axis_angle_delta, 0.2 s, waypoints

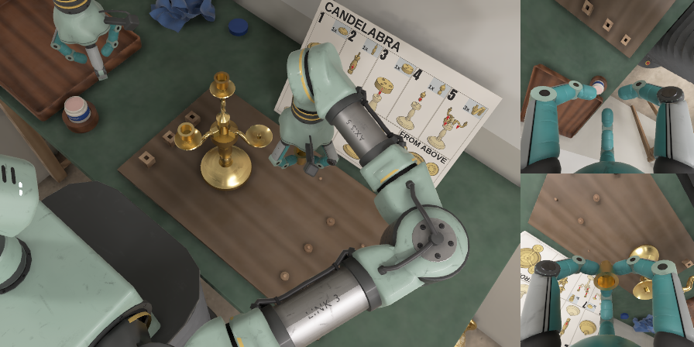R 487 -103 219, 0 0 -100, -20 98 0, 21, tips 0 -21 131, 16 8 132, -15 7 131. L 370 305 271, 0 0 -100, -43 -90 0, 35, tips 0 25 132, 22 -12 132, -22 -12 132. Base. Camera 73 -321 1011, 38 28 -88, 64 -77 3

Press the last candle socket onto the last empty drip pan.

right position: -0.7 6.2 3.6; rotation: -0.04 0.04 1.00 1.5; gripper: 0.6; thumb: 0.0 0.7 -0.4; index: -1.2 -0.8 -0.9; middle: 1.0 -0.6 -0.7
left position: 0.0 0.0 0.0; gripper: 3.4; thumb: 0.0 0.0 -0.1; index: 0.0 0.0 -0.1; middle: 0.0 0.0 0.0
base: 0.0 0.0 0.0
